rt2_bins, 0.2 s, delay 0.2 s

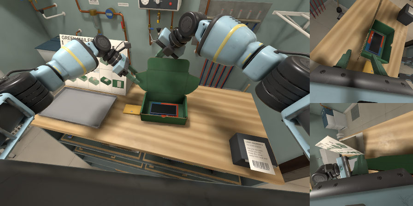R 668 49 1118, 35 57 -75, -2 -79 -61, 0. L 631 149 1017, 4 -66 -75, -99 -15 8, 59. Base. Head 6 49. Camera 125 8 1414, 66 7 -75, 10 -100 0

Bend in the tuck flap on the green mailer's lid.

0 128 128 128 128 128 128 255 128 128 128 128 128 127 254 128 128 128 128 128
